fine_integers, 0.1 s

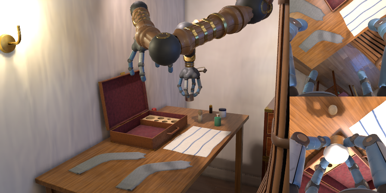R 504 -333 986, 0 0 -100, 10 100 0, 53, tips 0 -37 178, 32 0 178, 1 36 179, -41 0 179. L 533 241 1239, -8 -16 -98, 4 -99 16, 175, tips 0 97 179, 97 0 179, 0 -97 179, -97 0 179. Base. Camera -35 1590 1484, 40 -88 -25, -92 -40 -5
50402,-33296,98550,1555,31348,-21,5280,0,-3662,17830,3211,-32,17797,51,3578,17905,-4093,-5,17852,53298,24060,123856,29774,430,-1261,17480,0,9741,17907,9700,1,17914,-1,-9699,17915,-9696,5,17915,0,0,0

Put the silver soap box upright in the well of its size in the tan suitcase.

51705,-30175,102432,1547,31384,8,3828,0,-2613,17445,1910,66,17198,-48,1779,17108,-2494,-97,17253,53622,23064,122820,28228,771,-2151,16047,0,9241,17907,8600,1,17914,-1,-8599,17915,-8596,5,17915,-12,-4,-2
